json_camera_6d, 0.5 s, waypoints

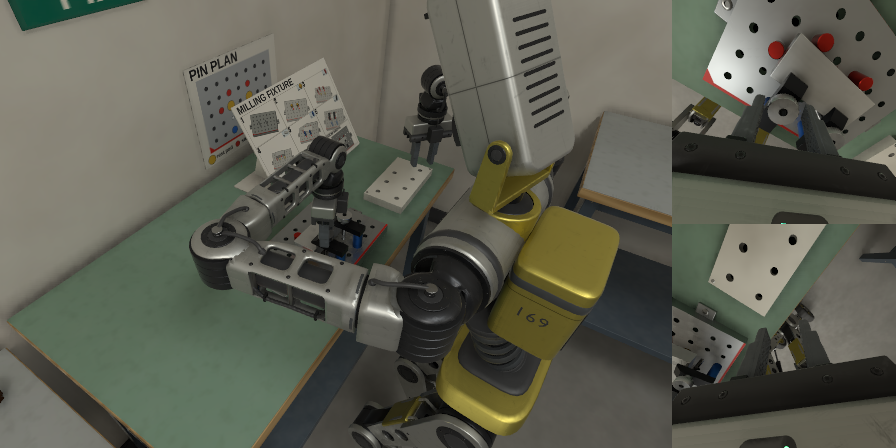R 225 -166 1053, -2 74 68, 96 -17 22, 36. L -22 21 913, -2 74 68, 13 -67 73, 46. Base. Camera 740, 2 -74 -67
{"right": {"position": [0.225, -0.166, 1.053], "rotation": [-0.279, -0.653, 0.704, 0.960, -0.173, 0.220], "gripper": 0.036}, "left": {"position": [-0.022, 0.021, 0.913], "rotation": [-0.991, -0.107, 0.085, 0.135, -0.668, 0.732], "gripper": 0.046}, "base": [0.000, 0.000, 0.000]}

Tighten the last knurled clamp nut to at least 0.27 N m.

{"right": {"position": [0.225, -0.167, 1.053], "rotation": [-0.279, -0.653, 0.704, 0.960, -0.173, 0.220], "gripper": 0.036}, "left": {"position": [-0.022, 0.021, 0.913], "rotation": [-0.488, 0.581, -0.651, -0.872, -0.347, 0.344], "gripper": 0.046}, "base": [0.000, 0.000, 0.000]}
